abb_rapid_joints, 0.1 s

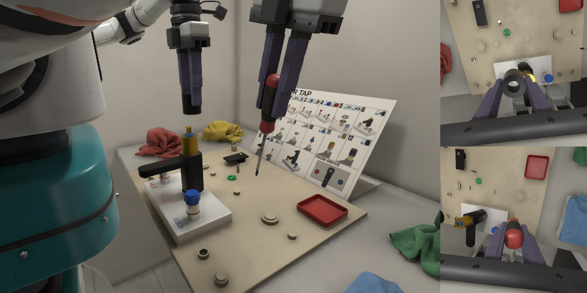R joints 115 42 -91 109 -63 87 -111, 395 -111 303, 0 21 -98, 0 -98 -21, 29. L joints 105 39 -80 116 110 -102 80, 363 138 283, 0 0 -100, 0 -100 0, 47. Torso joints 357. Base. Camera 117 -397 382, 49 79 -36, 85 -53 -2
T_ROB_R: MoveAbsJ [114.8,42.2,-91.0,109.2,-62.7,87.2,-111.3], vmax, fine, tool0;
T_ROB_R: g_MoveTo 28.6;
T_ROB_L: MoveAbsJ [105.1,39.2,-79.6,115.8,109.7,-102.2,79.9], vmax, fine, tool0;
T_ROB_L: g_MoveTo 46.7;
Set_torso [357.4];
Set_base [0.0,0.0,0.0];

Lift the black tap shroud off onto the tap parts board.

T_ROB_R: g_MoveTo 0.3;
T_ROB_L: MoveAbsJ [103.8,43.1,-79.9,113.9,107.5,-103.5,74.0], vmax, fine, tool0;
T_ROB_L: g_MoveTo 36.7;
Set_base [-0.2,0.0,0.0];
